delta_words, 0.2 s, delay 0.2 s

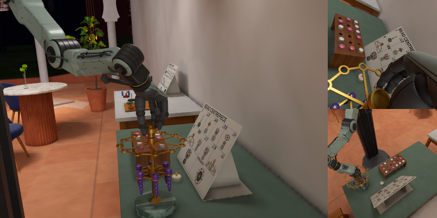R -58 297 991, 0 100 0, 48 0 88, 54, tips 20 19 149, 31 93 150, 8 93 150, -14 49 80. Camera 594, -1 23 97, 100 5 0

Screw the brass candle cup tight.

R down 2 away 1 tipaway 0 close 16t500509500i500491500m500490500r500500500
